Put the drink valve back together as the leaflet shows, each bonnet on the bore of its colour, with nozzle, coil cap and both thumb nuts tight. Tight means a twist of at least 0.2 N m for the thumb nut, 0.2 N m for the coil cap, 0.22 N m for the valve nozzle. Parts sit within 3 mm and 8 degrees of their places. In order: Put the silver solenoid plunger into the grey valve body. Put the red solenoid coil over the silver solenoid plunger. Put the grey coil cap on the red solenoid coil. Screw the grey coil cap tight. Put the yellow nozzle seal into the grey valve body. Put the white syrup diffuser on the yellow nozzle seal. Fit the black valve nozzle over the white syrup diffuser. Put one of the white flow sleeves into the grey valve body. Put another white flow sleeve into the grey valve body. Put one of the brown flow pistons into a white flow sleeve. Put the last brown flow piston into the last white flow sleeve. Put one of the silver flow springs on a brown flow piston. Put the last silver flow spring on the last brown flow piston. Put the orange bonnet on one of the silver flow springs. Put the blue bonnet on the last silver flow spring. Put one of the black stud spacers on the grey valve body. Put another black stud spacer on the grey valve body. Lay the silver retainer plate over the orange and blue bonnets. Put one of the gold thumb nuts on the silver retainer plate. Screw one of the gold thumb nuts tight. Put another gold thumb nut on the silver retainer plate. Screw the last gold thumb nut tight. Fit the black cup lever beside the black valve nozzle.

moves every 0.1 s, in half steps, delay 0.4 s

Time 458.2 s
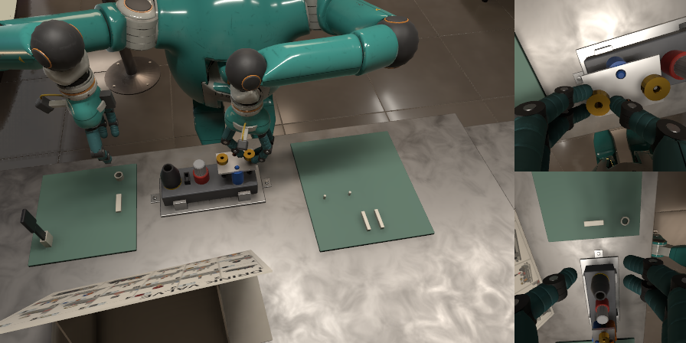C555 R426654373501600500486500599048t500467646i512532646m488532647e370626411 L495674382500600500403500524017t500517645i512484647m488483646e565622408

L501500502500578500500e501506498
L501500502500578500500
L501502502500578500500i500507497m500506498
L502502501500578500500
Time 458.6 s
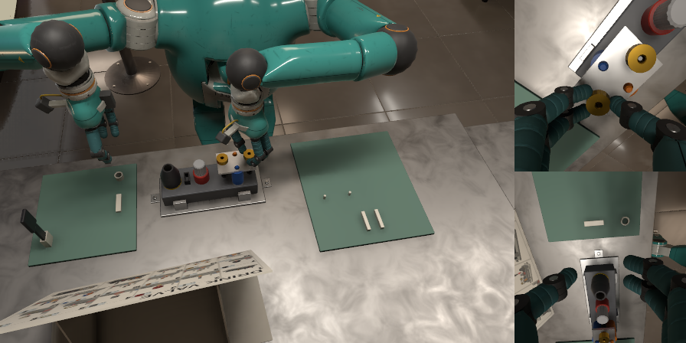C555 R426654373501600501486500599048t500467646i512532646m488532647e370626411 L495674383500600500432500574017t500517645i512484647m488483646e565625407

L502500501500578500500
L502500501500578500500
L502500501500580500500
L502500501500578500500e501506498
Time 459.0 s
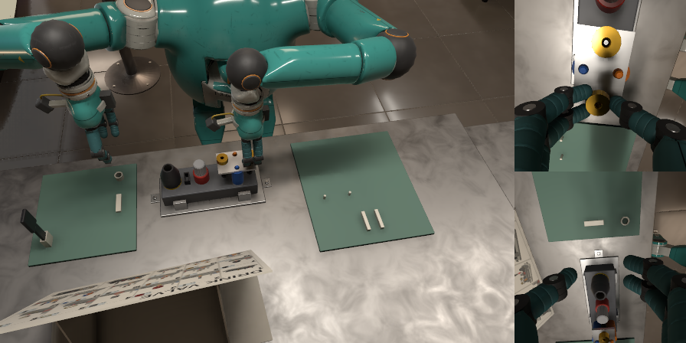C555 R426654373501600501486500599048t500467646i512532646m488532647e369626412 L495674383500600500492500600017t500517645i512484646m488483646e565628406

L502500501500576500500e500502500
L502500501500570500500
L502500499500560500500
L502500501500544500500
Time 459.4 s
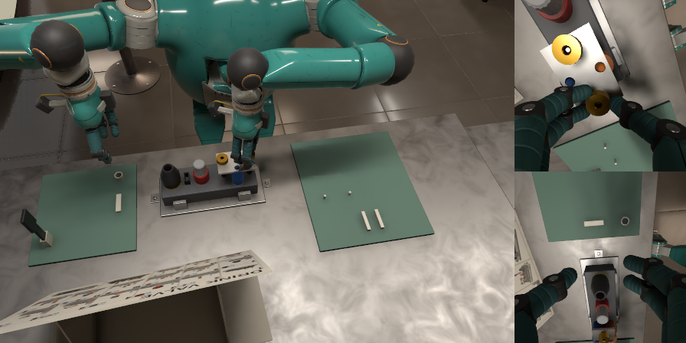C555 R426654373501600501486500599048t500467646i512532646m488532647e369626412 L496674383500600500542500591017t500517645i512484646m488483646e565631406

L502500501501526498500
L502500501500512500500
L500500500500504500500
hold
